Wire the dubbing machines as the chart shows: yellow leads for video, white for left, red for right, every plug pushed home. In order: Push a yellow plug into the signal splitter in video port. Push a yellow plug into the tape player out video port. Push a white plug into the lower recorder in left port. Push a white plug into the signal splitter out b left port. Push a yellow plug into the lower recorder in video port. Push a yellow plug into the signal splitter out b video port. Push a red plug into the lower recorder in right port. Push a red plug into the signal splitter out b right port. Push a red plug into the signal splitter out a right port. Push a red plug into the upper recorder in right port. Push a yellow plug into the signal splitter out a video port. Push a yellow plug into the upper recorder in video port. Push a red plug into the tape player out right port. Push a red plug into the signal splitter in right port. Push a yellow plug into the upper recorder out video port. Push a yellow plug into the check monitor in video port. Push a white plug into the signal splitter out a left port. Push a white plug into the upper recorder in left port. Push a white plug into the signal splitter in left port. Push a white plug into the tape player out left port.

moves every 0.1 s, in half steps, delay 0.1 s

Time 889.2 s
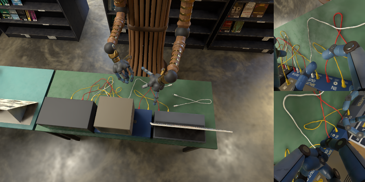C566 R480783399546571447488446417000t500517653i517500678m500476611r483501678e465736538 L516789388453586518582536546025t500522663i643500660m500477663r354500658e579738475

R504476554498486468500 L521498511504470487500
R504480549498486468500t500502498e492498512 L521498511504470487500
R505482547497484470500t500502499 L521498511504468487500
R504486542498484472500 L523498512504468487500
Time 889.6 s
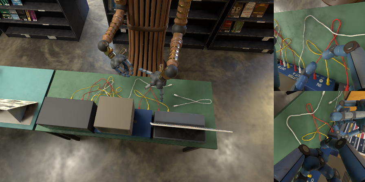C566 R481777410567558453485448416000t500517652i517500678m500476611r483501678e465734543 L521789390458590509571526565025t500522663i643500660m500477663r354500658e574739484

R503490535500486473500t500502499 L525498513504470487500
R502492528500490478500t500502499 L526500511504470487500
R501494521499492484500t500502500 L526500511504468487500
R503498513t500502500 L528500512504468487500
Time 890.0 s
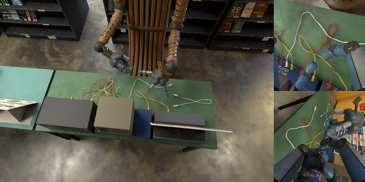C566 R482774418580543459483451415000t500517654i517500678m500475611r483501678e465734543 L526789391466594503555517582025t500522663i643500660m500477663r354500658e570740490

R501498503499498497500t500503498 L530500513504468487500
Rt500504495 L534502513504468487500
L540506513504470487500
R501500503t500504494 L547512517504470487500
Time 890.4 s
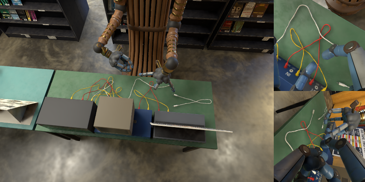C566 R482774420583540461483451414000t500516655i517500678m500476611r483501678e464735543 L533790394475597499533510594025t500522663i643500660m500477663r354500658e566740496

Rt500503496 L553518520504468487500
L558522522505468485500e472496529
L563522522504468484500
L566524524503468486500
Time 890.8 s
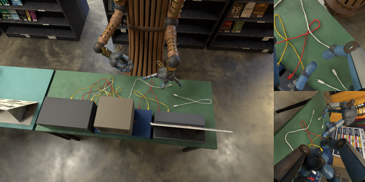C566 R482774420583540461483451414000t500517652i517500678m500476611r483501678e464735543 L545794398485599498510504599025t500522663i643500660m500477663r354500658e561739502

Rt500502498 L568526525504470487500
Rt500502499 L569524523504470487500
L563522522504474488500
Rt500502500 L549518518503480490500
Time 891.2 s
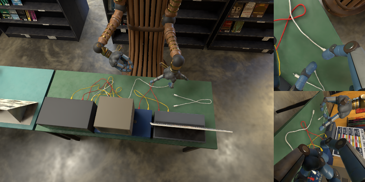C566 R482774420583540461483451414000t500517653i517500678m500476611r483501678e464735543 L561799403495600499486501599025t500522663i643500660m500477663r354500658e556738507

L535512515502484492500
Rt500502500 L518506509
Rt500503498 L505502503501498498500
Rt500504495
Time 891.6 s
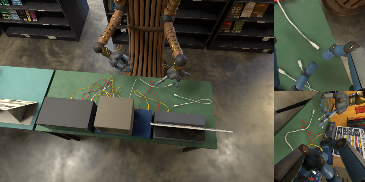C566 R482774420583540461483451414000t500515656i517500678m500476611r483501678e464735543 L569802406500600500475500597025t500522663i643500660m500477663r354500658e554738509

hold
Rt500504494
hold
R501498503 L501498503
hold
Rt500502498 L502498501
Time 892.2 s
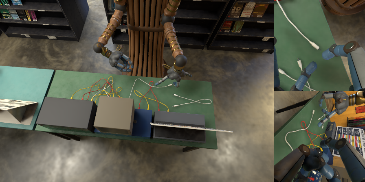C566 R482774420583540461483451414000t500517652i517500678m500476611r483501678e464735543 L569802406500600500475500597025t500522663i643500660m500477663r354500658e555738509

R502498501t500502499
hold
R501498503t500502499
Rt500502499 L499504502
Rt500502500 L497516501500498500500
Rt500502500 L494528499500496500500
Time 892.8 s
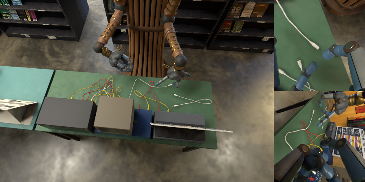C566 R483774420583540461483451414000t500516654i517500678m500475611r483501678e465734543 L569803406500600500475500597025t500522663i643500660m500477663r354500658e555738509

L489536499500494500500
Rt500504495 L487540498500494500500
L489542499498496499500
Rt500504494 L492538498497496501500
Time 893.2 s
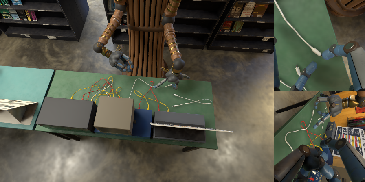C566 R483774420583540461483451414000t500516655i517500678m500476611r483501678e465734543 L567812405500600501471499596025t500522663i643500660m500477663r354500658e555738508

L497528501
L501520503
L501516503
L501510503
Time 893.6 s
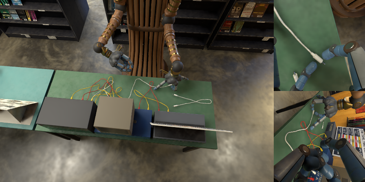C566 R483774420583540461483451414000t500517652i517500678m500476611r483501678e465734543 L566818405500600500469500595025t500522663i643500660m500477663r354500658e555738508

Rt500502498
Rt500502499
Lt500501500
Rt500502500
Rt500502500 Lt500495500i503500497m500505500
Rt500502500 Lt500490500m500510500
Rt500503498 Lt500498499i502500498m500504498r501500501
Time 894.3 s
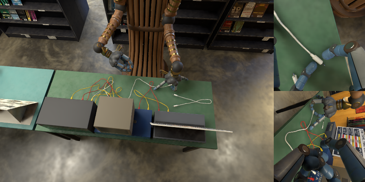C566 R483774420583540461483451414000t500516655i517500678m500476611r483501678e465734543 L566819405500600500469500595023t500522662i643500660m500478663r354500658e555738508

Rt500504495 Lt500495496i499500501m500509494r506500505
Lt500493495i495500504m500512492r508500506
Rt500504494 Li492500506r508500506
Lt500503503i506500495m500497503r495500496
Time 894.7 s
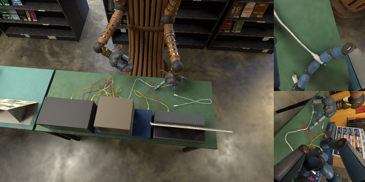C566 R483774420583540461483451414000t500516654i517500678m500476611r483501678e465734543 L566819405500600500469500595006t500514660i640500663m500488659r359500662e555738508

Lt500501500i504500497m500501499r498500499
Lt500497498i499500500m500505496r505500504
Rt500502498 Lt500498498i494500505m500504497
Rt500502499 Lt500498500i495500504m500502500r508500506
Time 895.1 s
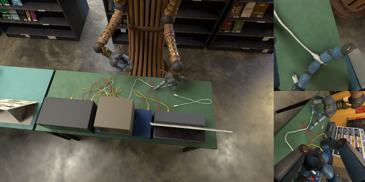C566 R483774420583540461483451414000t500517652i517500678m500476611r483501678e465734543 L566819405500600500469500595006t500514660i641500662m500488659r360500662e555738508

L499496502r508500506
Rt500502499 L499490502r508500506
Rt500502499 L499484502i500499500r506500504
Rt500502500 L501482503i501500499m500503498r502500501
